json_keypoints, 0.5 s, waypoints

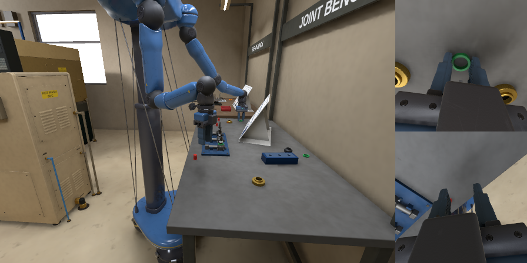R 364 -318 148, 0 0 -100, -34 -94 0, 38. L 420 605 18, 0 0 -100, 95 33 0, 29. Base. Camera 568 -1009 424, -31 90 -31, 95 33 0
{"right": {"points": [364.3, -317.5, 267.6, 374.1, -290.5, 147.5, 354.1, -344.8, 147.6]}, "left": {"points": [420.3, 605.1, 137.6, 443.4, 612.6, 17.6, 397.2, 596.7, 17.6]}, "base": [0.0, 0.0, 0.000]}

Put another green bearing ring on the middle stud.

{"left": {"points": [402.9, 443.1, 189.0, 412.9, 442.0, 69.0, 393.0, 444.1, 69.0]}}
